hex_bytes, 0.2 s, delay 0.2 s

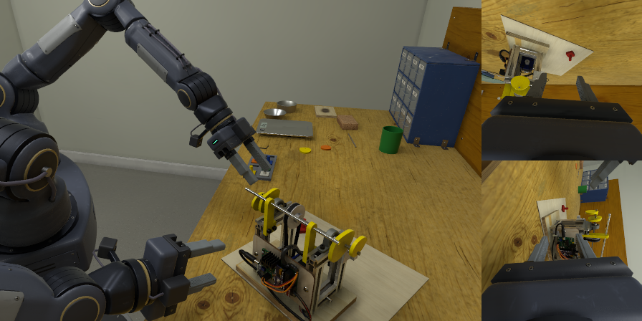R -43 401 425, 71 31 63, 23 -95 20, 55. L 44 348 650, 62 71 -35, 49 0 87, 60. Camera 1308, 1 44 90, 100 -1 0

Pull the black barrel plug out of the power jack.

8038187C483880681074880080080080080080074A
